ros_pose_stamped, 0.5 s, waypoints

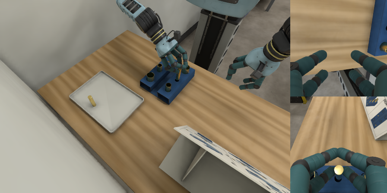R 409 56 128, -1 79 -62, 100 1 0, 0, tips 18 -6 128, 19 4 127, -19 13 131, -19 -12 130. L 361 252 157, 0 -26 -97, -1 -97 26, 36, tips 19 27 132, 19 -26 131, -19 -26 131, -19 26 132. Base. Camera 840 243 594, -41 -38 -83, -63 77 -3
right_pose: {position: {x: 0.4094, y: 0.0557, z: 0.1281}, orientation: {x: -0.631, y: -0.641, z: -0.307, w: 0.311}}
right_gripper: {position: 0.0000}
right_thumb: {thumb_x: 0.0182, thumb_y: -0.0060, thumb_z: 0.1276}
right_index: {index_x: 0.0186, index_y: 0.0039, index_z: 0.1273}
right_middle: {middle_x: -0.0186, middle_y: 0.0129, middle_z: 0.1306}
right_ring: {ring_x: -0.0186, ring_y: -0.0124, ring_z: 0.1303}
left_pose: {position: {x: 0.3610, y: 0.2519, z: 0.1570}, orientation: {x: 0.991, y: -0.003, z: 0.000, w: 0.130}}
left_gripper: {position: 0.0364}
left_thumb: {thumb_x: 0.0186, thumb_y: 0.0266, thumb_z: 0.1316}
left_index: {index_x: 0.0186, index_y: -0.0260, index_z: 0.1310}
left_middle: {middle_x: -0.0186, middle_y: -0.0258, middle_z: 0.1312}
left_ring: {ring_x: -0.0186, ring_y: 0.0257, ring_z: 0.1316}
base: {forward: 0.0000, left: 0.0000, turn_left: 0.000}

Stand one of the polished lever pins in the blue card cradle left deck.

right_pose: {position: {x: 0.4077, y: 0.0544, z: 0.1197}, orientation: {x: -0.631, y: -0.641, z: -0.307, w: 0.310}}
right_thumb: {thumb_x: 0.0182, thumb_y: 0.0086, thumb_z: 0.1196}
right_index: {index_x: 0.0186, index_y: -0.0181, index_z: 0.1123}
right_middle: {middle_x: -0.0186, middle_y: -0.0191, middle_z: 0.1106}
right_ring: {ring_x: -0.0186, ring_y: 0.0186, ring_z: 0.1108}
left_pose: {position: {x: 0.3610, y: 0.2521, z: 0.1570}, orientation: {x: 0.991, y: -0.003, z: 0.000, w: 0.130}}
left_gripper: {position: 0.0363}
left_index: {index_x: 0.0186, index_y: -0.0256, index_z: 0.1312}
left_middle: {middle_x: -0.0186, middle_y: -0.0259, middle_z: 0.1306}
left_ring: {ring_x: -0.0186, ring_y: 0.0256, ring_z: 0.1317}
base: {forward: 0.0000, left: 0.0001, turn_left: 0.000}
